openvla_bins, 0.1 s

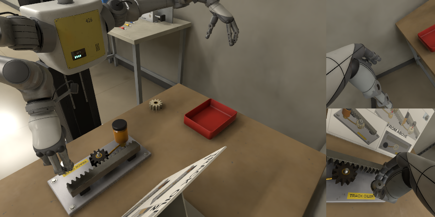R -266 146 578, 0 79 62, 36 58 -73, 19, tips 16 33 134, 26 68 135, 7 68 135, -11 47 60. L 250 -310 952, -1 79 61, -80 -37 47, 104, tips 9 10 133, 25 -112 135, 7 -113 135, -11 -113 131. Base. Camera 542, 1 -79 -61

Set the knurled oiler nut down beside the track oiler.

127 134 132 128 130 130 9 128 128 128 128 128 128 128 128 128 128 128 128 128 128 128 128 128 128 255 128 128 128 128 128 128 128 128 128 128 128 128 128 128 128
